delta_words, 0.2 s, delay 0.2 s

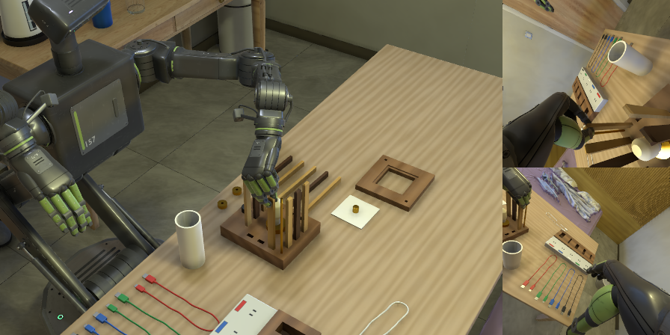R -377 822 879, 0 100 0, 80 0 -60, 96, tips 15 -12 123, 21 106 124, 4 106 125, -13 107 122, -28 104 102. L 14 942 1026, 35 90 -27, 61 0 79, 0, tips 15 -38 124, 16 -55 125, 7 -44 65, -10 -41 58, -21 -41 52. Base. Camera 1128, -2 64 77, 100 3 0

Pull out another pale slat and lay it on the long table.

R right 0 tipaway 0 L left 1 up 27 open 1t502484494i503515494m500500497r499499499l500499499 B500500500
